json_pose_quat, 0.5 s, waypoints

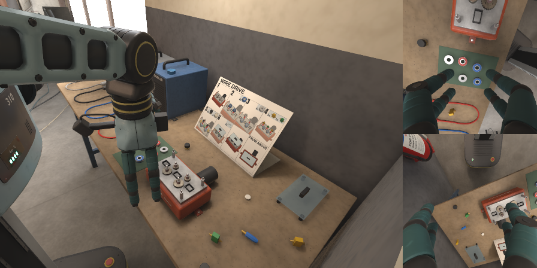R 379 -158 1151, 0 0 -100, 0 100 0, 112, tips 19 -66 131, 19 66 131, -19 66 131, -19 -66 131. L 406 223 1008, 1 0 -100, -84 -55 -1, 50, tips 19 33 131, 19 -33 131, -19 -33 131, -19 33 131. Base. Camera 388 -466 1456, 27 76 -58, 95 -29 6
{"right": {"position": [0.379, -0.158, 1.151], "rotation": [0.001, 0.000, -1.000, -0.001], "gripper": 0.112, "thumb": [0.019, -0.066, 0.131], "index": [0.019, 0.066, 0.131], "middle": [-0.019, 0.066, 0.131], "ring": [-0.019, -0.066, 0.131]}, "left": {"position": [0.406, 0.223, 1.008], "rotation": [0.001, -0.880, 0.474, -0.003], "gripper": 0.050, "thumb": [0.019, 0.033, 0.131], "index": [0.019, -0.033, 0.131], "middle": [-0.019, -0.033, 0.131], "ring": [-0.019, 0.033, 0.131]}, "base": [0.000, 0.000, 0.000]}

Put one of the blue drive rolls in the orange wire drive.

{"left": {"position": [0.363, 0.235, 0.938], "rotation": [0.002, -0.776, 0.630, -0.001], "gripper": 0.051, "thumb": [0.019, 0.034, 0.131], "index": [0.019, -0.034, 0.131], "middle": [-0.019, -0.034, 0.131], "ring": [-0.019, 0.034, 0.131]}}
